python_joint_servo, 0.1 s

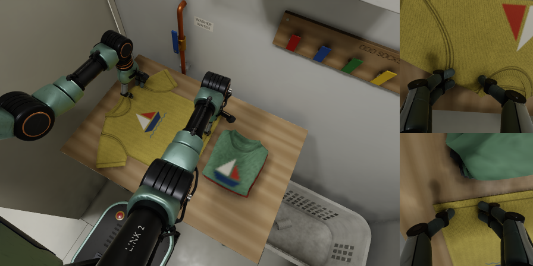R joints 39 -9 45 -7 -85 -170, 607 -150 819, 0 -1 -100, -100 7 0, 42, tips 0 -30 146, 12 29 147, -12 29 147. L joints 35 -7 53 -5 -88 6, 596 177 818, 1 0 -100, -100 -4 -1, 42, tips 0 30 146, 12 -29 147, -12 -29 147. Torso joints 787. Base. Camera 242 -287 1608, 36 18 -91, 48 -88 2
right.servo_j([0.689, -0.157, 0.790, -0.127, -1.485, -2.962])
right.gripper.move(0.042)
right.move_thumb(0.000, -0.030, 0.146)
right.move_index(0.012, 0.029, 0.147)
right.move_middle(-0.012, 0.029, 0.147)
left.servo_j([0.613, -0.114, 0.925, -0.095, -1.533, 0.104])
left.gripper.move(0.042)
left.move_thumb(0.000, 0.030, 0.146)
left.move_index(0.012, -0.029, 0.147)
left.move_middle(-0.012, -0.029, 0.147)
torso.move(0.787)
base.move(0.000, 0.000, 0.000)

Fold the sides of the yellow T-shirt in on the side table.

right.servo_j([0.694, -0.155, 0.775, -0.125, -1.474, -2.961])
right.gripper.move(0.041)
right.move_thumb(0.000, -0.029, 0.146)
right.move_index(0.012, 0.028, 0.147)
right.move_middle(-0.012, 0.028, 0.147)
left.servo_j([0.618, -0.114, 0.909, -0.095, -1.524, 0.106])
